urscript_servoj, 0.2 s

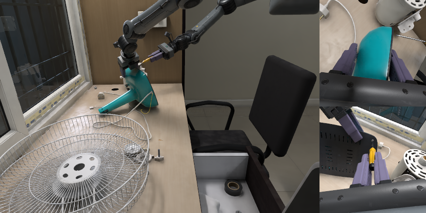R joints 75 2 -126 58 19 -4 -104, 652 172 209, 52 79 -33, 85 -42 33, 12. L joints 78 43 -111 56 -23 27 -86, 691 327 166, 43 -49 -76, -48 -84 27, 60. Torso joints 487. Base. Camera -49 1216 461, 49 -78 -40, -85 -52 -3
servoj([1.3141, 0.0377, -2.1930, 1.0188, 0.3276, -0.0725, -1.8078]) # right
rq_move(222) # right
servoj([1.3686, 0.7481, -1.9351, 0.9752, -0.4054, 0.4706, -1.4964]) # left
rq_move(91) # left
set_torso([0.487])
set_base([0.000, 0.000, 0.0000])

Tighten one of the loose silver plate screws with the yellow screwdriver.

servoj([1.3124, 0.0320, -2.1903, 1.0092, 0.3171, -0.0664, -1.8014]) # right
rq_move(255) # right
servoj([1.3527, 0.7350, -1.9330, 0.9510, -0.4053, 0.5122, -1.4913]) # left
rq_move(190) # left
